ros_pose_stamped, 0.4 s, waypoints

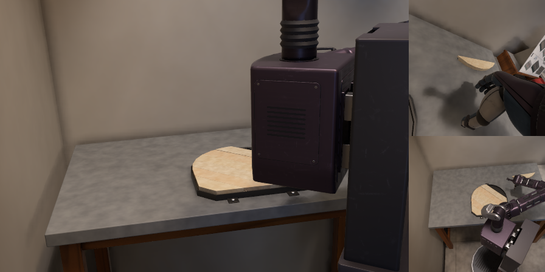R 139 -552 92, 2 10 -99, -5 -99 -10, 63, tips 12 1 104, 17 77 105, 3 77 105, -11 78 102, -23 79 90. Base. Camera -173 771 527, 45 -83 -32, -89 -46 -5
pose: {position: {x: 0.1393, y: -0.5519, z: 0.0924}, orientation: {x: -0.998, y: 0.025, z: -0.010, w: 0.051}}
gripper: {position: 0.0632}
thumb: {thumb_x: 0.0122, thumb_y: 0.0014, thumb_z: 0.1043}
index: {index_x: 0.0172, index_y: 0.0773, index_z: 0.1053}
middle: {middle_x: 0.0035, middle_y: 0.0770, middle_z: 0.1053}
ring: {ring_x: -0.0107, ring_y: 0.0777, ring_z: 0.1022}
little: {little_x: -0.0231, little_y: 0.0789, little_z: 0.0902}
base: {forward: 0.0000, left: 0.0000, turn_left: 0.000}

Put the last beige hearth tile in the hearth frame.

pose: {position: {x: 0.1382, y: -0.5527, z: 0.0921}, orientation: {x: -0.998, y: 0.025, z: -0.010, w: 0.051}}
gripper: {position: 0.0635}
thumb: {thumb_x: 0.0123, thumb_y: 0.0011, thumb_z: 0.1043}
index: {index_x: 0.0172, index_y: 0.0775, index_z: 0.1053}
middle: {middle_x: 0.0035, middle_y: 0.0772, middle_z: 0.1053}
ring: {ring_x: -0.0106, ring_y: 0.0779, ring_z: 0.1022}
little: {little_x: -0.0230, little_y: 0.0792, little_z: 0.0906}
base: {forward: -0.0929, left: -0.0674, turn_left: 0.043}
